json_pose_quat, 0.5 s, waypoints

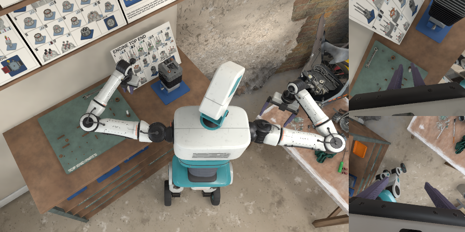R 196 -388 179, -18 10 -98, -50 -87 0, 128. L 363 414 205, 13 6 -99, -26 -96 -9, 28. Base. Camera -430 190 1465, 45 -2 -89, -1 -100 2
{"right": {"position": [0.196, -0.388, 0.179], "rotation": [0.027, -0.961, 0.257, 0.100], "gripper": 0.128}, "left": {"position": [0.363, 0.414, 0.205], "rotation": [0.038, -0.988, 0.135, -0.059], "gripper": 0.028}, "base": [0.000, 0.000, 0.000]}

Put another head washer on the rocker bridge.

{"right": {"rotation": [0.026, -0.961, 0.257, 0.099]}, "left": {"position": [0.259, 0.578, 0.150], "rotation": [0.047, -0.998, -0.004, -0.038]}}
